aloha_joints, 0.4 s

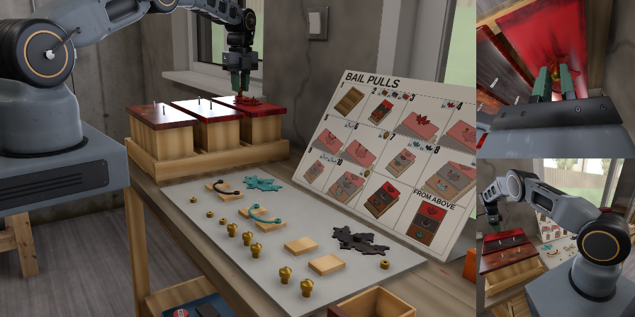R joints -18 62 45 0 73 121, 656 188 191, 0 0 -100, 97 -23 0, 17. Torso joints 581. Base. Camera -81 -796 376, 56 76 -32, 80 -60 0
[-0.306, 1.078, 0.787, -0.002, 1.276, 2.114, 0.18, 0.581, 0.000, 0.000, 0.000]

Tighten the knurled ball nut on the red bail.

[-0.307, 1.081, 0.784, -0.002, 1.277, 1.786, 0.31, 0.581, 0.000, 0.000, 0.001]
